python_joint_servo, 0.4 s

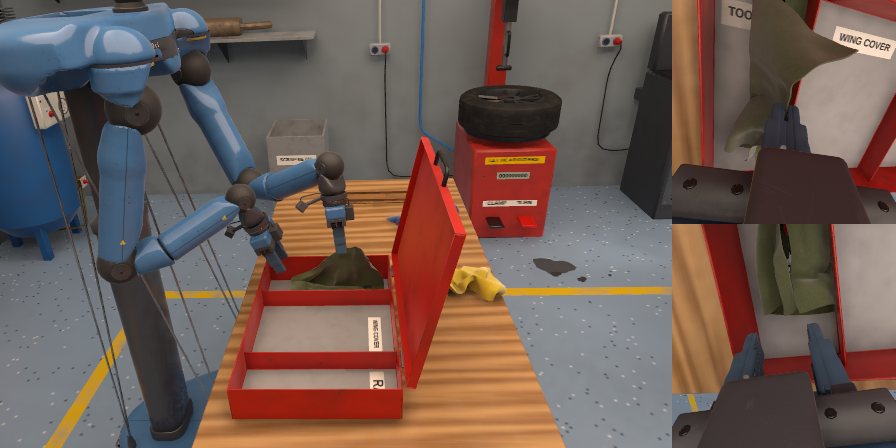R joints -28 -23 136 -1 -91 30, 334 -84 112, 34 17 -92, 0 -98 -18, 45. L joints -34 24 94 7 -106 37, 501 -96 154, 10 -21 -97, 0 -98 21, 2. Torso joints 762. Base. Camera 547 -1281 834, -4 89 -45, 100 3 -4
right.servo_j([-0.492, -0.396, 2.374, -0.016, -1.588, 0.520])
right.gripper.move(0.045)
left.servo_j([-0.586, 0.412, 1.637, 0.125, -1.844, 0.640])
left.gripper.move(0.002)
torso.move(0.762)
base.move(0.000, 0.000, 0.000)

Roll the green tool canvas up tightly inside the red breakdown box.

right.servo_j([-0.576, -0.403, 2.327, -0.141, -1.491, 0.587])
right.gripper.move(0.034)
left.servo_j([-0.587, 0.412, 1.637, 0.124, -1.845, 0.640])
left.gripper.move(0.001)
